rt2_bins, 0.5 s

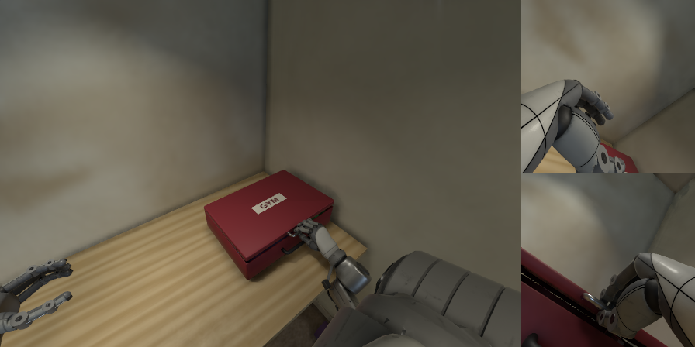R 435 -529 938, 89 -6 -45, 45 -2 90, 0, tips 17 41 133, 25 56 135, 7 57 135, -11 59 130. L 555 90 1169, -7 -100 0, -100 7 -3, 59, tips 12 -13 134, 25 -88 136, 7 -88 135, -11 -89 132. Base. Head -41 36. Camera 120 -58 1599, 61 -54 -58, -66 -75 0

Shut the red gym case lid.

0 129 127 126 128 128 128 255 127 128 128 128 128 128 128 127 128 128 128 128 128 128 128 128 128 128 110 128 128 128 128 128 128 128 128 128 128 128 128 128 128 128 128 128
